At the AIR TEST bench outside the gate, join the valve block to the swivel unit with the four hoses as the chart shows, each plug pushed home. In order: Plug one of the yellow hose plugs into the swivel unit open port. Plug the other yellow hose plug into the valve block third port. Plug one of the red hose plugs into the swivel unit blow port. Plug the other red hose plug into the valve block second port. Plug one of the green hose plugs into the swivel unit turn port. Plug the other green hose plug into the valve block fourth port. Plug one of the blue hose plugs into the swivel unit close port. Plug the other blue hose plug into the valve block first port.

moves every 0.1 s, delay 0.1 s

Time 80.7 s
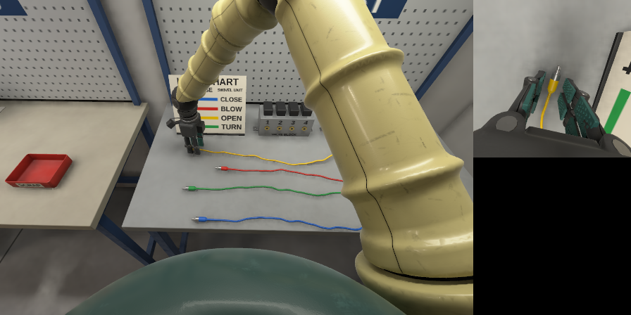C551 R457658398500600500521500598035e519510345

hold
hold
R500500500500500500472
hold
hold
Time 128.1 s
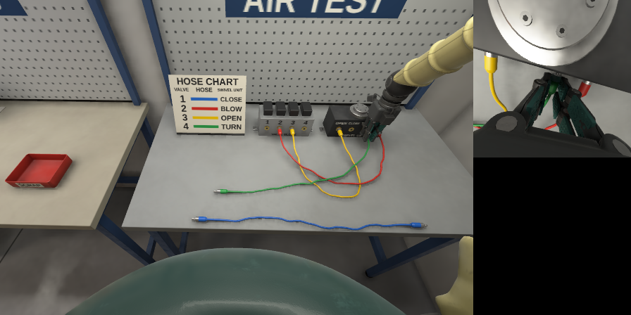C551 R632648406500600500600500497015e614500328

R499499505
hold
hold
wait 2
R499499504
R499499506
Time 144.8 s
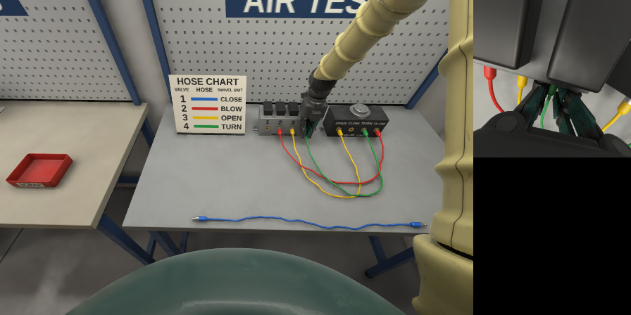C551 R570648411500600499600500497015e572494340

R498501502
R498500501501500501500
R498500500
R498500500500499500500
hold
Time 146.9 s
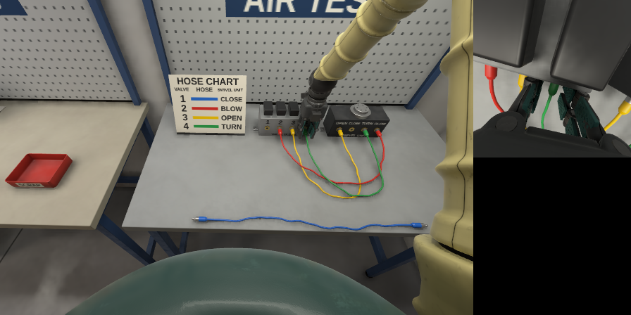C551 R570648410500600500600500498035e572493339

R503476488e508480484
R508473478500501500500
R513473469500504500500
R519478463500509501500
R522483461500513500500
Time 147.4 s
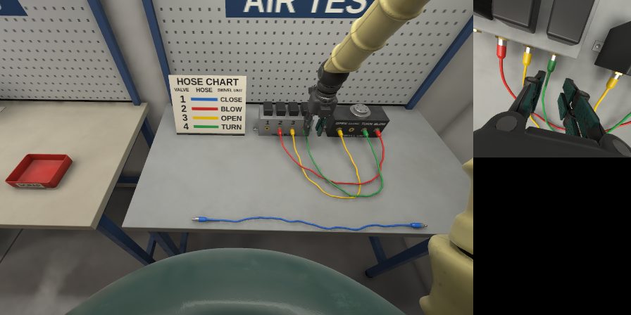C551 R573636401500600500600500495035e575481329

R525488461499516500500
R525490462499518500500
R524493465499518500500
R523496468499518500500
R522498470499518500500
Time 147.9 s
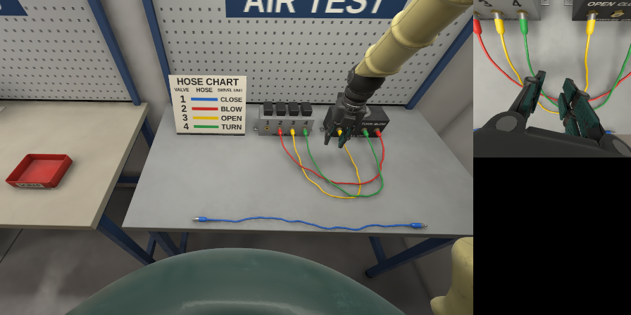C551 R586629381500600501594500466035e578470316

R522499471499518499500
R521499472499518499500
R520500474500518500500
R520500475500518500500
R521501475499518500500
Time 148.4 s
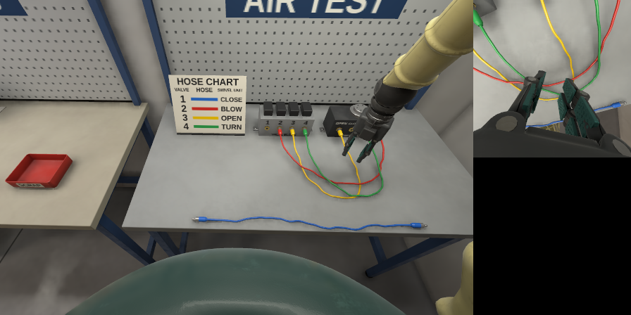C551 R598629365500600500577500437035e581466309

R522502475499518500500
R522502475500517499500
R522502473500518499500
R522501473500518500500
R522502472499518500500
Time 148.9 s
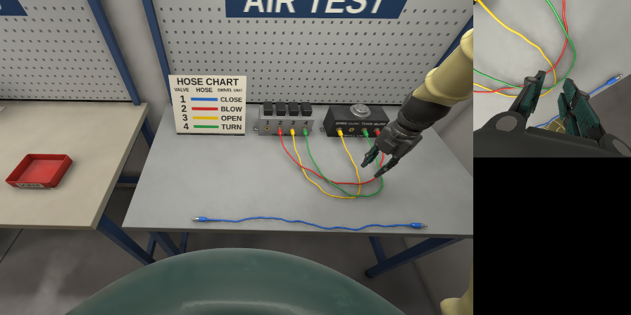C551 R610630351500600501552501414035e584464305

R524504472499518500500
R525506471499518500500
R526507470500518499500
R529509468500517499500
R531511466500516500500
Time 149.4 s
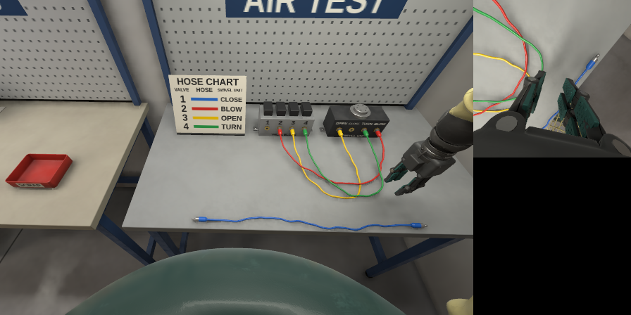C551 R623632336499600500520500402035e593464301

R530515466499515500500
R528519468499511499500
R521521475499506499500
R513521483
R507516491
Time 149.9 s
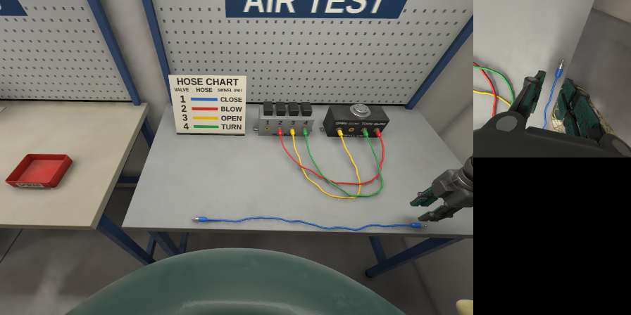C551 R638641319499600500497500400035e609469297

R503511497
R500505499
hold
hold
hold
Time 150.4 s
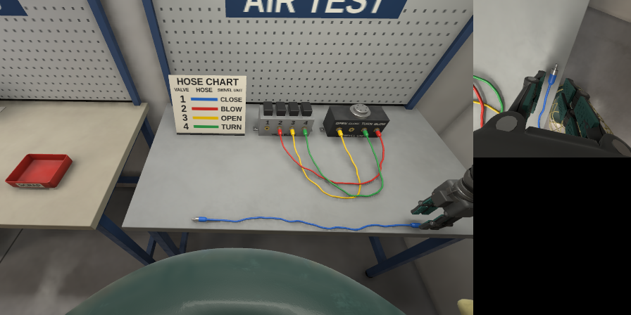C551 R640647316500600499497499400035e614473298

hold
R499501500
R499503500
R499508500
R499512500501500500500
R499515500
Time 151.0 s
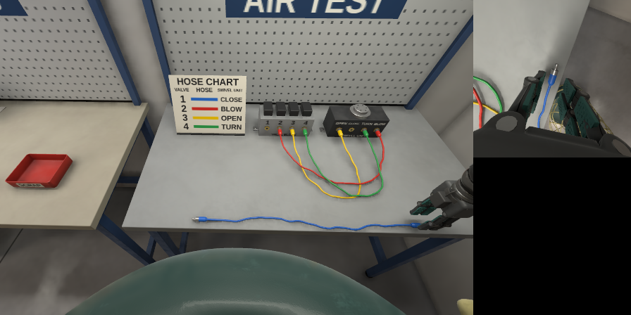C551 R640648317500600499497499400035e615474300

R499517500
R499517501
R499514501
R499510500
R499506499
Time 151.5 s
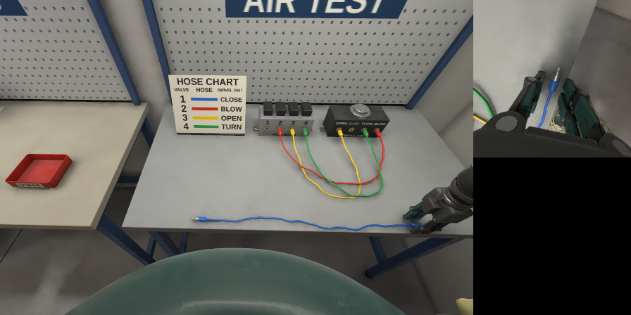C551 R640657317500600500497500400035e622481303

hold
hold
R499500500500500500472
hold
hold
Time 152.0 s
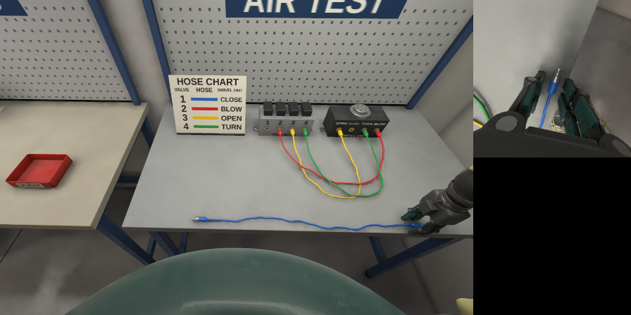C551 R639659317500600500497500400035e623482303

hold
hold
hold
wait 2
R499497500
R499492501
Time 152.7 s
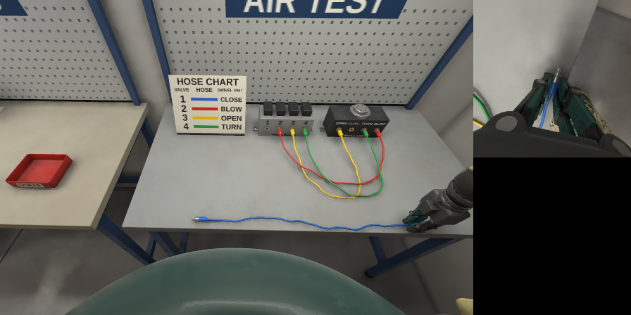C551 R639659317500600500497500400014e623482303

R499486503
R499480506
R499476512
R498474520
R497475528500498500500
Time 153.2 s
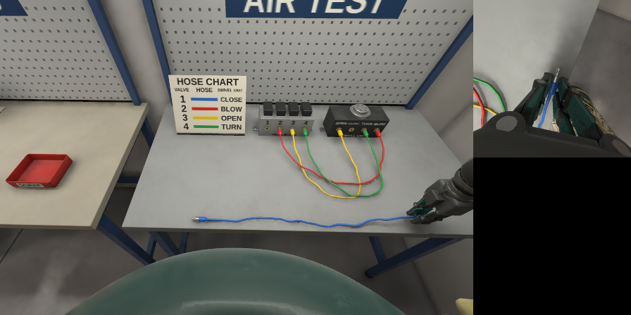C551 R639649321500600500497500400014e616476302

R496477533500494500500
R495482535500489500500
R495486533500484500500
R495489530500482500500
R495492527501481500500
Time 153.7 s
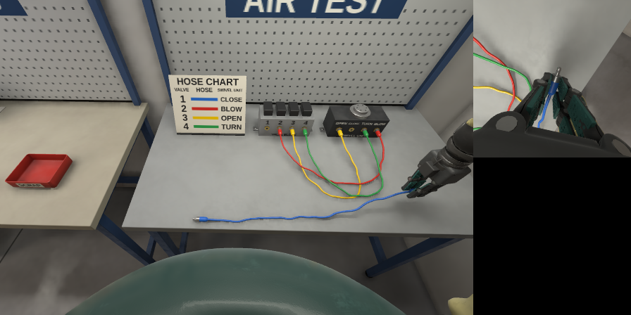C551 R637640336500600500513500401014e603471305

R493494525501481500500
R493495524500482500500
R493497523500481500500e503503501
R493498521501481500500
R494499520501482500500
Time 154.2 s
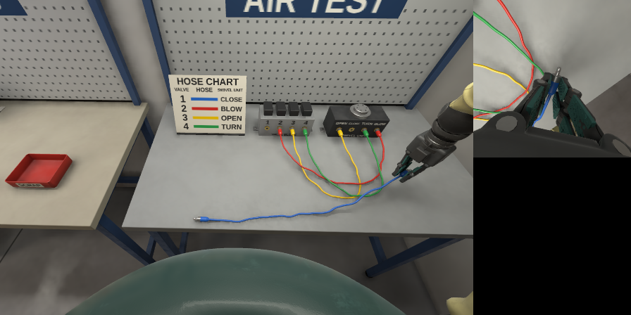C551 R634636351500600500550500413014e601471307

R494499519500482500500
R493501520500481500500
R493501520500481500500
R493502520500482500500
R492502521501482500500
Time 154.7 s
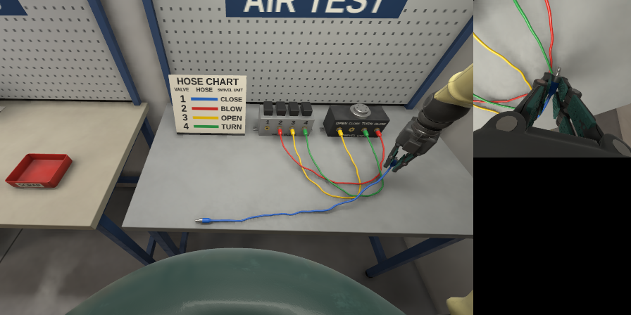C551 R630637362500600500576500435014e603474309

R491502521501481500500
R491502522500481500500
R491503522500481500500
R491504523501482500500
R491506525501482500500
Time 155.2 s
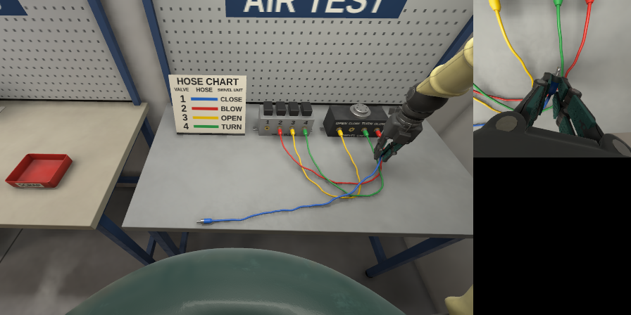C551 R626638374500600500594500466014e606478312

R491507527500482500500
R490509531500482500500
R490510534500484500500
R491511533501491500500
R493511531501497500500
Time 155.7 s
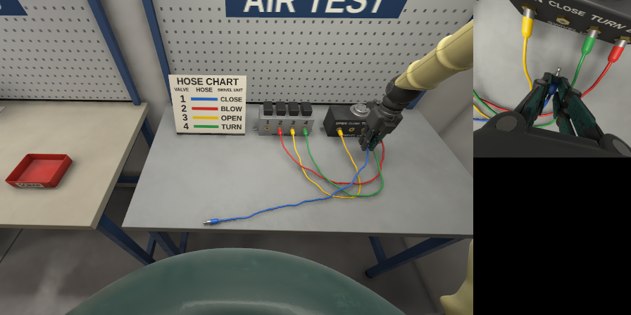C551 R621643390500600500600500496015e608487320

R495510526
R497508521
R498505514
R499503508
R499500504
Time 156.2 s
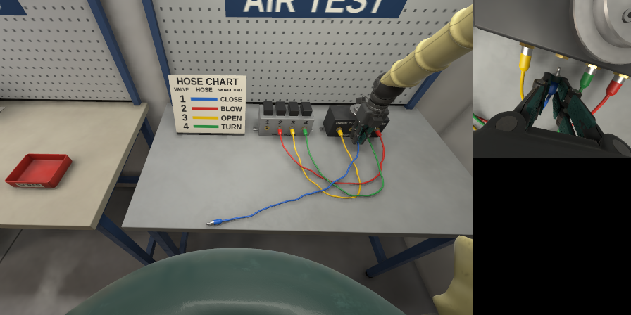C551 R619648402500600500600500497015e606495328

R499500501
hold
hold
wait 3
R499499502
R498500504
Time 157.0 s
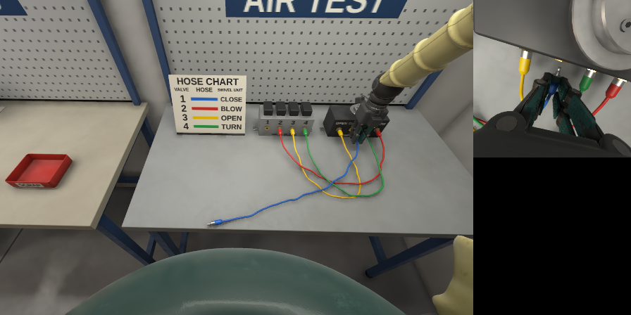C551 R619648403500600500600500497015e606496329

R499500504
R499499504
R500498504
R500499504
R500499504
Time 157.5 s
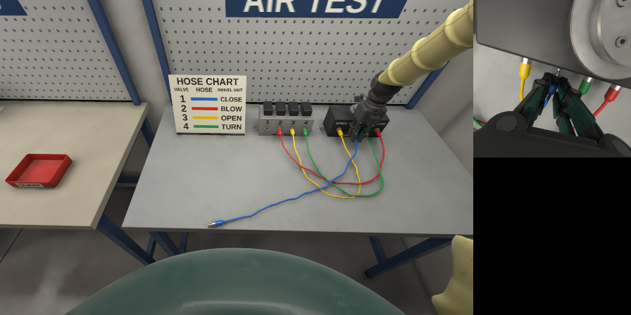C551 R619648405500600500600500497015e606497330

R500499504
R500499504
R500500504
hold
hold
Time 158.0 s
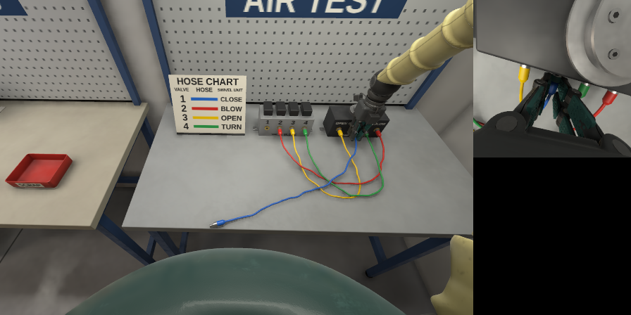C551 R619648407500600500600500497014e606498331

hold
hold
R500500503
R500500504
R500500506
R500500508
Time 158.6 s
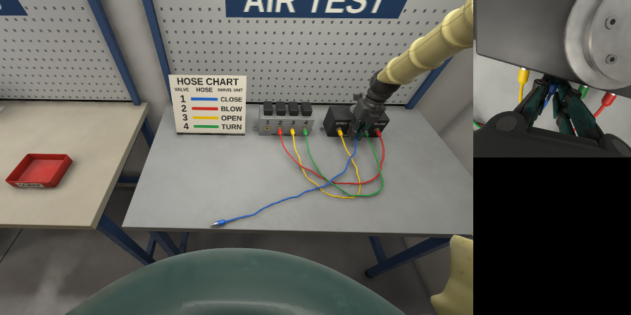C551 R619648407500600500600500497014e606498331

R500500509
R500500509
R500501509
R500501509502500500500
R500501510
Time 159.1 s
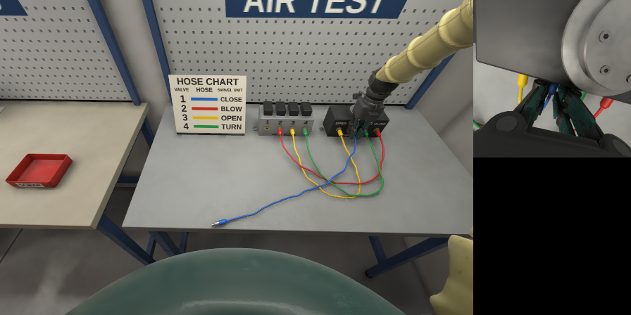C551 R619648409500600499600500497014e606499332

hold
R500501510
hold
hold
R500500507
R500500505
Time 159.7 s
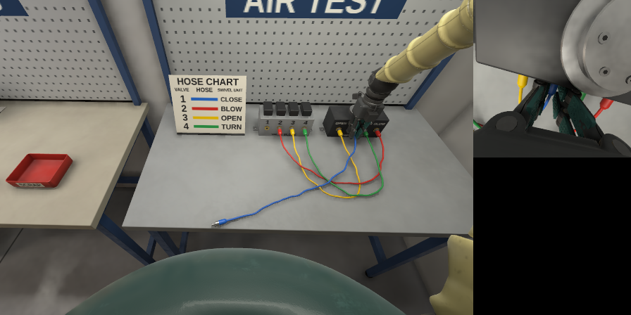C551 R619648410500600499600500497014e606500333

R500500503
R500501501
R499500499501500499500
R499500498
R499500498500500500500
